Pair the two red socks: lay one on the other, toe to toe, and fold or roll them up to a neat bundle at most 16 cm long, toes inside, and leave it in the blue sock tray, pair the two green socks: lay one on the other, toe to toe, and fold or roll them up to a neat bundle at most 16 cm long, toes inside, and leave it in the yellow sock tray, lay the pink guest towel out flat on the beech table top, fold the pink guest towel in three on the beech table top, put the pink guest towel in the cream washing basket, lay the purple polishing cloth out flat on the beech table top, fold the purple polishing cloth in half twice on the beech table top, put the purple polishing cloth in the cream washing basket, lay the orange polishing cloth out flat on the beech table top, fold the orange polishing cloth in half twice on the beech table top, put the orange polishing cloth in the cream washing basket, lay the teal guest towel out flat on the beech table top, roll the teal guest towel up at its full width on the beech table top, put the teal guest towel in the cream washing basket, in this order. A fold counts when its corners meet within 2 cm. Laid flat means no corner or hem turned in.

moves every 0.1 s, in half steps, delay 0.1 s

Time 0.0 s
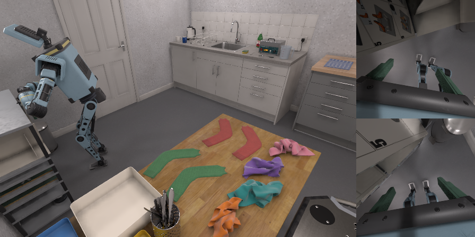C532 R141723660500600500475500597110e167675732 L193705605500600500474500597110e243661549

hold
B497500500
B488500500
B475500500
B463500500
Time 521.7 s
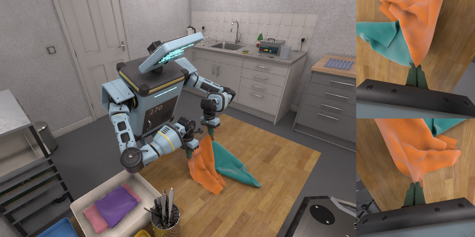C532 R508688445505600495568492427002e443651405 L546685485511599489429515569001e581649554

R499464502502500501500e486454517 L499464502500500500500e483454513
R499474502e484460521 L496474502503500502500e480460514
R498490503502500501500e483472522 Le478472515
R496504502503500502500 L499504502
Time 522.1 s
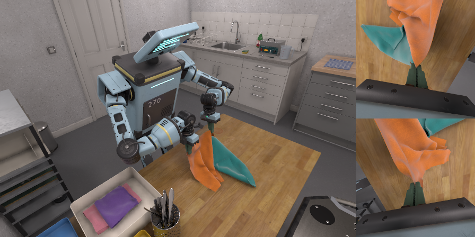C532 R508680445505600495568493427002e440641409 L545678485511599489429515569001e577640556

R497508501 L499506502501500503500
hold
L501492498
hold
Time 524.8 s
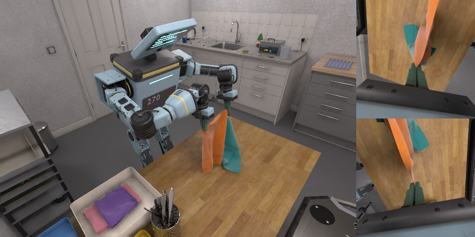C532 R531647452514599490568483429002e461609413 L571646493515598486431520569001e584615570

R557470533497498494500 L561472531498500499500
R554474534 L556478528498500496500
R549480531496500495500 L551482527498500496500
R547484527497500494500 L548486528498500496500
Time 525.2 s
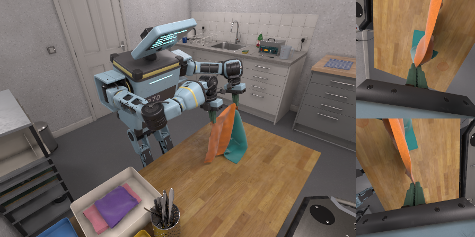C532 R543640460516598488569480430002e472605422 L584640500516597485431522569001e584612579

R542488524497498494500 L543490525
R535490520e523482527 L534494522499500497500
R521494512498500496500 L519496511
R507498504 L507498504498500499500
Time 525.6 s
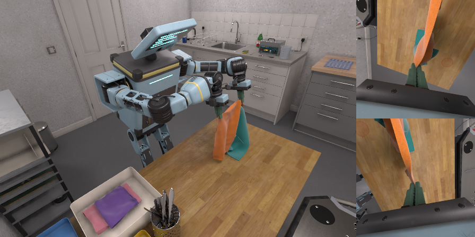C532 R551638464520597486568476431002e478601429 L592639505518597484431524568001e583610586

hold
hold
hold
hold
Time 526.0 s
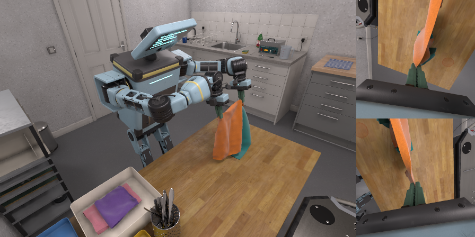C532 R551638464521597486568475431002e478601429 L592638505518597483431525568001e582610587

hold
hold
hold
hold
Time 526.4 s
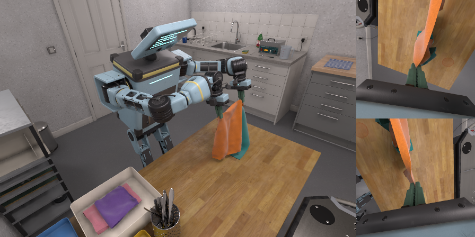C532 R551638464521597486568475431002e478601429 L592638505518597483431525568001e583610587

hold
hold
hold
hold
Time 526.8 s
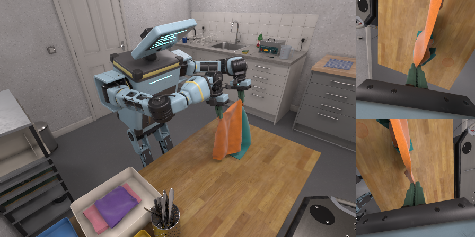C532 R551638464520597486568475431002e478601429 L592638505518597483431525568001e583610587

hold
hold
hold
hold
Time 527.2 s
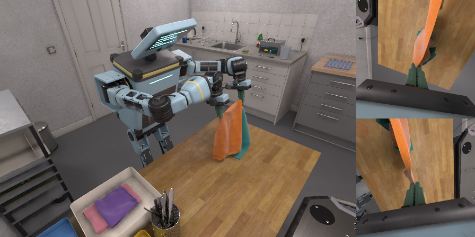C532 R551638464520597486568475431002e478601429 L592638505518597483431525568001e583610587

hold
hold
hold
hold
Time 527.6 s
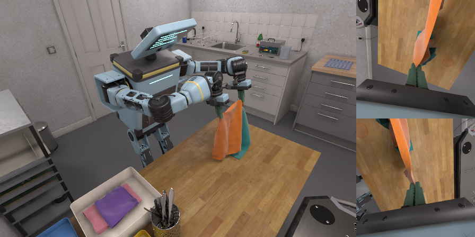C532 R551638464520597486568475431002e478601429 L592638505518597483431525568001e583610587

hold
hold
hold
hold
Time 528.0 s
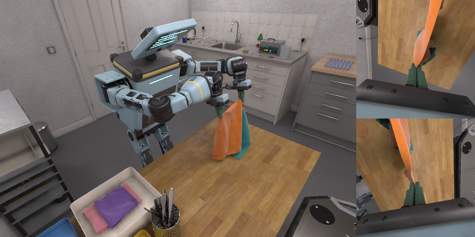C532 R551638464521597486568475431002e478601429 L592638505518597483431525568001e583610587

hold
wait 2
R499502502 L499502502
R493512508502500501500 L492512507502500501500
R487522515 L483526513
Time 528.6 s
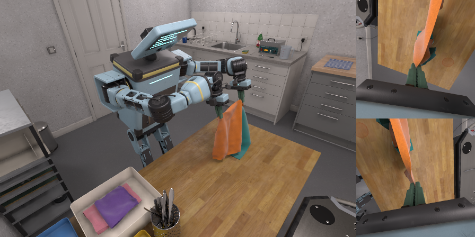C532 R551638465521597486568475431002e478601429 L592638505518597483431525568001e582610587

R483530518503500499500 L479534520502500501500
R483532522 L479540525502500504500
R482538524503498499500 L477544528
R480542523503498499500 L476548530
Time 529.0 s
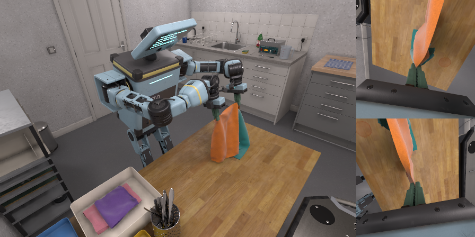C532 R548645469521597487568476431002e477605428 L588647509516598485431522569001e581612591

R480546523503500499500 L473552531502500501500e488500537
R480550527503500499500 L472556532502500504500
R479554529 L473560535502500504500
R476556530503500499500 L475566536
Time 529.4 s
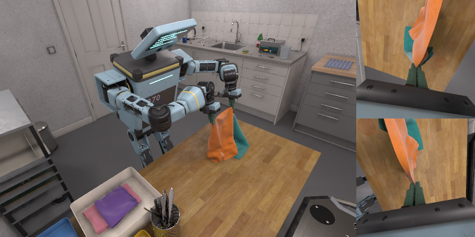C532 R543655474521597489568477430002e476611428 L582658516515598486430520569001e578613599

R476558530 L476566534502500501500
R477560528503500499500 L477566533503502502500
R477562528503498499500 L476568534
R478562526 L476570534502500504500
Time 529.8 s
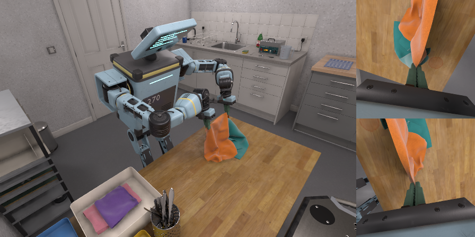C532 R538668481522597491568478430002e475620428 L577673524513598488431518570001e575614606

R479562529503500499500e493532508 L476572534
R480562530 L477574533
R481562528503500499500 L479570532502500501500
R481562526 L478568531503500502500
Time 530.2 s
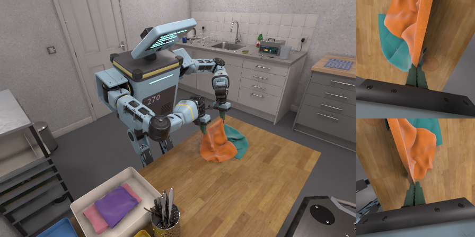C532 R534682487522597493568479430002e474627430 L572688531512599489430516570001e572616611

R482558524504500498500 L480566527503500502500
R483556522 L482564524
R485554519 L483562522501500503500
R487550518501498498500 L481558521502500504500
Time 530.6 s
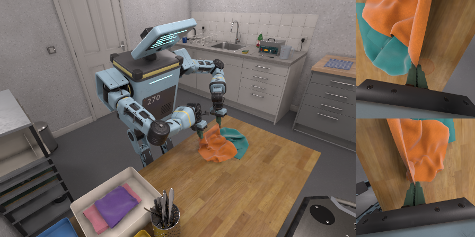C532 R530694492523597495568480429002e472635432 L567702536511599491430514570001e570619613

R489546515503498499500 L484552521
R491542511503500499500 L486548517503500502500
R490538510503500499500 L489542512
R491532511e495512504 L490534510502500501500
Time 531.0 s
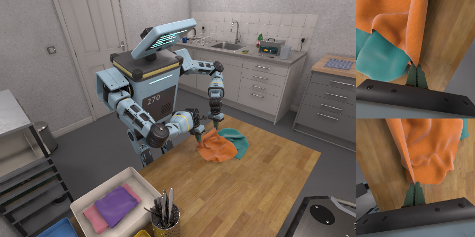C532 R528704495524597496568481430002e470641435 L564714540509599492429512570001e569623613

R496518507501500498500 L494520506
hold
L500500500
hold
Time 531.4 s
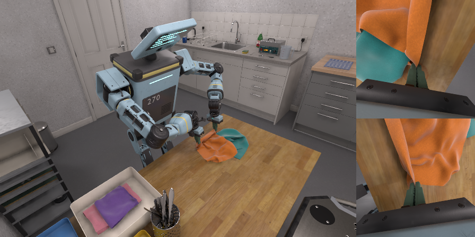C532 R527707496525597497568481429002e469643435 L563717541509599493429511570001e569625612

hold
hold
hold
R501500498
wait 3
R488498493498500503500 L489500496
R475498488497500505500 L475500490
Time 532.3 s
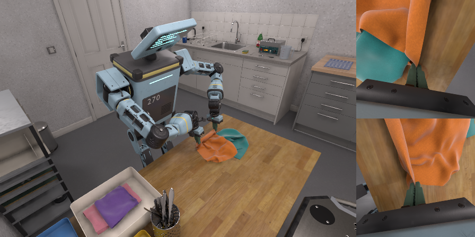C532 R527707496524597497568481429002e469643435 L563717541509599493429511570001e569625612

R463496483497500505500 L465502484
R457496482497500505500 L460502481e505518480
R455496478496500507500 L459502483
R456498479496502507500 L461502484
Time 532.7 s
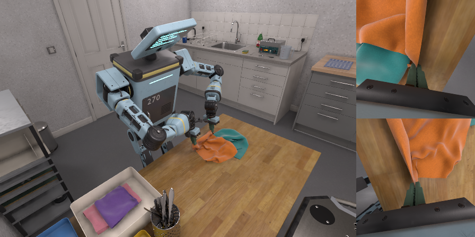C532 R519706492521598495569482430002e466642432 L555717538509599493429511570001e569629609

R462500482496502507500 L463504488501500503500
R469500486496500507500 L471502490
R482498492 L483500493
hold
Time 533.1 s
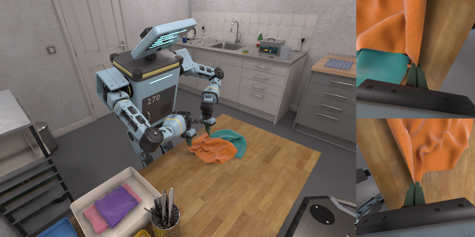C532 R511706489516598493569483430002e463642428 L548718535508599493429511570001e569633606

hold
hold
hold
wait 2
L499500502501500498514
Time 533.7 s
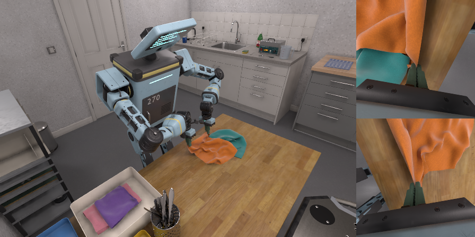C532 R511706489516598492569483430002e463642428 L548718535508599493429511570001e569633605

L497500505
L494502506
L494498506
L496482507
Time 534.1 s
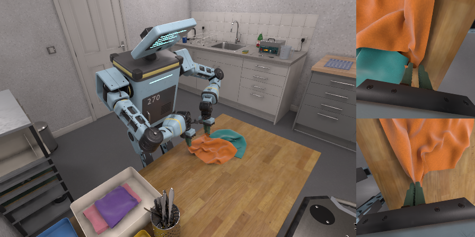C532 R511706489516598492569483430002e463642428 L547718536508599493429511570015e569634606

L500466507
L502460508
L502462508
L511468504501500503500
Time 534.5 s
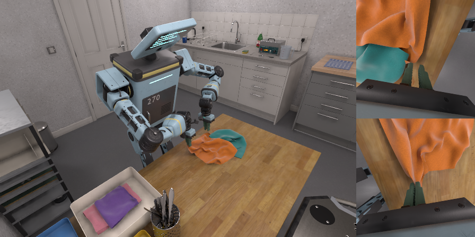C532 R511706489516598492569483430002e463642428 L547712537508599493429511570015e570630608

L523476500502500504503
L533480498
L540480498503500502495
L549482499502500504500
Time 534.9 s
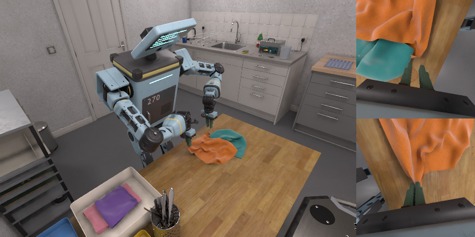C532 R511706489516598492569483430002e463642428 L551706538507600494429509570018e570625610

L557486498502500504500
L561494498503500502500
L560504500503500502500
L554518499502500504500
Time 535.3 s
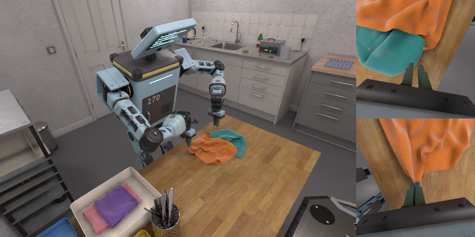C532 R511706489516598492569483430002e463642428 L563703537505600496429506570013e571621611

L549528499502500504497
L539536497503500502507
L526538499503500502500
L514538499
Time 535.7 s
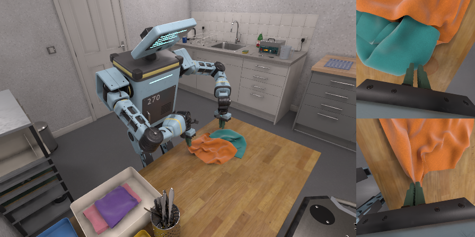C532 R511706489516598492569483430002e463642428 L574709537502600499429502570010e572623609

L508534498502500501500
L503528499
L502524501500500500497
L500522500500500500500
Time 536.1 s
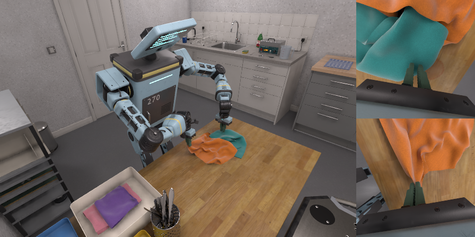C532 R511706489516598492569483430002e463642428 L576716537501600500429500570008e572627606

L497520501500500500505
L500516500
L500512500
L500510500
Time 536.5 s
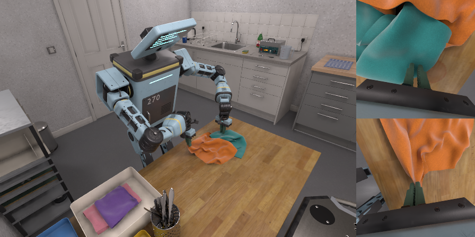C532 R511706489516598492569483430002e463642428 L576720537501600500429500570010e572629605

L500512500
hold
hold
R499504495
R493508489501500503500
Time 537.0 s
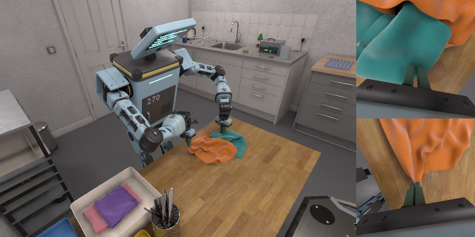C532 R511706489516598492569483430002e463642428 L576720537501600500429500570010e572629605

R487512486501500505500
R484514484501500505500
R483516481501500505500
R484516479
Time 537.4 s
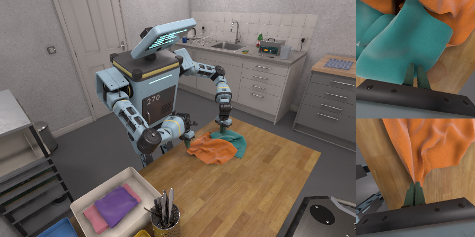C532 R508708486513599493570486430002e460643426 L576720537501600500429500570010e572629605

R485516482500500504500
R484516484501500505500
R486514485501500505500
R489510487
